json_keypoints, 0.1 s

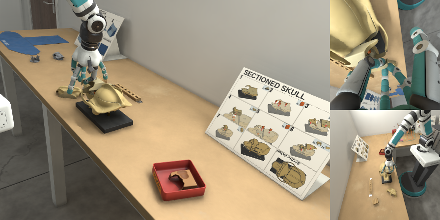R 515 131 1033, 1 30 -95, -15 94 29, 7, tips 0 -12 146, 89 -29 145, 6 9 147, -6 9 146, -89 -29 145. Base. Camera -46 -749 1461, 69 56 -46, 67 -74 11
{"arm": {"points": [513.7, 95.1, 1147.2, 517.4, 118.5, 1028.8, 513.5, 143.6, 1036.6], "thumb": [0.0, -11.9, 146.1], "index": [89.1, -29.0, 144.9], "middle": [6.5, 9.2, 146.8], "ring": [-6.1, 8.8, 145.9], "little": [-89.1, -28.7, 145.4]}, "base": [0.0, 0.0, 0.000]}

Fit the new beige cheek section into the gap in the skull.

{"arm": {"points": [513.6, 96.1, 1141.2, 517.6, 119.0, 1022.7, 513.5, 145.0, 1030.8], "thumb": [0.0, 12.4, 128.9], "index": [89.5, -29.0, 145.0], "middle": [-5.9, -11.7, 130.8], "ring": [6.5, -7.9, 131.7], "little": [-89.5, -28.9, 144.9]}}
